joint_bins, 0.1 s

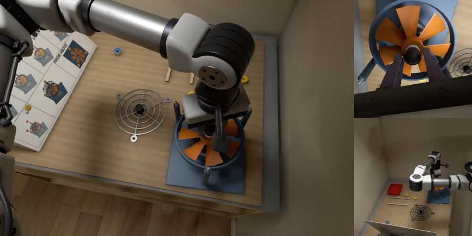R joints -12 95 88 129 84 89 49, 469 -296 160, 0 0 -100, -25 97 0, 35. Torso joints 675. Base. Camera 274 -255 605, 44 7 -90, 2 -100 -6

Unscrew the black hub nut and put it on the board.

128 127 127 128 129 129 172 81 128 128 128 128
